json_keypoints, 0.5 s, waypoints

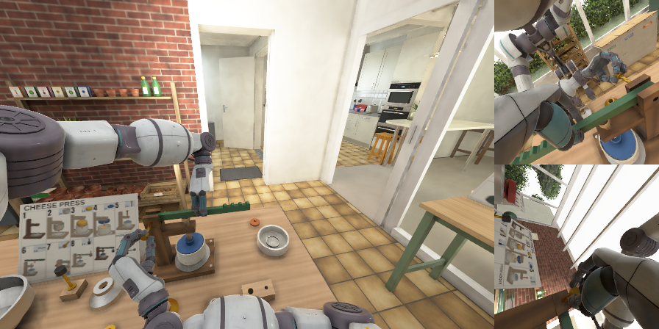R 644 229 254, 100 2 3, -3 70 71, 10, tips 22 40 153, 34 73 155, 9 69 155. L 742 62 266, -3 1 -100, 100 3 -3, 10, tips 21 -42 153, 33 -72 155, 9 -73 154. Base. Camera 217 -17 674, 90 -17 -40, -18 -98 0
{"right": {"points": [524.6, 227.6, 250.5, 645.0, 218.8, 243.2, 644.0, 240.0, 264.7], "thumb": [22.2, 40.3, 153.0], "index": [34.5, 73.2, 154.8], "middle": [9.2, 68.7, 154.6]}, "left": {"points": [746.3, 60.2, 386.2, 757.5, 62.1, 265.8, 727.2, 61.1, 266.7], "thumb": [21.3, -41.6, 153.2], "index": [33.5, -71.7, 154.6], "middle": [8.8, -72.8, 154.3]}, "base": [0.0, 0.0, 0.000]}

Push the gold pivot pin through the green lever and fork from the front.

{"right": {"points": [538.4, 226.4, 249.7, 658.7, 222.2, 247.1, 657.9, 236.4, 261.2], "thumb": [24.1, 57.7, 147.8], "index": [31.7, 61.1, 150.6], "middle": [8.8, 62.4, 152.4]}, "left": {"points": [746.1, 60.3, 386.2, 752.1, 62.1, 266.0, 732.2, 61.4, 266.6], "thumb": [25.2, -63.7, 146.1], "index": [31.2, -58.9, 149.8], "middle": [8.2, -62.9, 149.4]}, "base": [0.2, 0.2, 0.000]}
